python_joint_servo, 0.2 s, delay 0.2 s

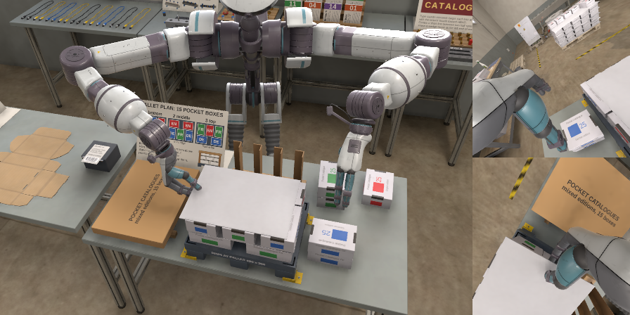R joints 124 69 -111 123 93 -57 156, 612 -206 929, 23 82 -53, -14 -51 -85, 19, tips 21 38 152, 25 77 154, 5 77 154. L joints 134 65 -102 111 77 -59 37, 741 289 1086, 0 -1 -100, -97 25 0, 119, tips 22 14 152, 30 -130 153, 6 -130 155. Torso joints 437. Base. Camera 1657 38 2035, -74 -6 -67, -4 100 -5
right.servo_j([2.172, 1.207, -1.940, 2.139, 1.623, -0.989, 2.714])
right.gripper.move(0.019)
right.move_thumb(0.021, 0.038, 0.152)
right.move_index(0.025, 0.077, 0.154)
right.move_middle(0.005, 0.077, 0.154)
left.servo_j([2.334, 1.135, -1.776, 1.940, 1.339, -1.029, 0.642])
left.gripper.move(0.119)
left.move_thumb(0.022, 0.014, 0.152)
left.move_index(0.030, -0.130, 0.153)
left.move_middle(0.006, -0.130, 0.155)
torso.move(0.437)
base.move(0.000, 0.000, 0.000)

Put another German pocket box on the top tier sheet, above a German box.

right.servo_j([2.203, 1.168, -1.940, 2.137, 1.605, -1.090, 2.761])
right.gripper.move(0.052)
right.move_thumb(0.021, 0.020, 0.154)
right.move_index(0.030, 0.094, 0.155)
right.move_middle(0.005, 0.095, 0.155)
left.servo_j([2.334, 1.135, -1.776, 1.939, 1.340, -1.028, 0.641])
left.move_thumb(0.022, 0.013, 0.152)
left.move_index(0.030, -0.130, 0.154)
left.move_middle(0.006, -0.131, 0.155)
